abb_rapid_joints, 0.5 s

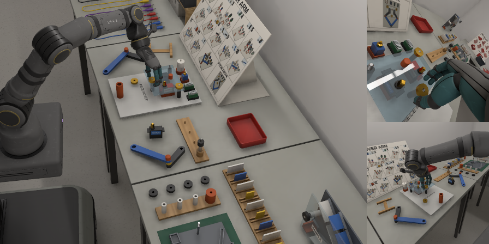R joints 11 29 51 88 -58 88 113, 499 108 64, 0 0 -100, 42 -91 0, 37, tips 13 15 105, 18 64 106, 3 64 105. Torso joints 345. Camera 353 -1159 1134, 14 69 -71, 99 -16 4
MoveAbsJ [11.2,29.0,51.4,87.7,-58.2,87.9,113.4], vmax, fine, tool0;
g_MoveTo 37.0;
Set_thumb [12.6,14.7,104.5];
Set_index [17.9,64.1,105.6];
Set_middle [3.1,64.5,105.3];
Set_torso [345.0];

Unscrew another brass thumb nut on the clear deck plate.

MoveAbsJ [11.3,29.0,51.4,88.0,-58.2,87.7,113.6], vmax, fine, tool0;
g_MoveTo 26.1;
Set_thumb [12.6,19.7,104.5];
Set_index [17.9,57.1,105.6];
Set_middle [3.1,59.5,105.3];
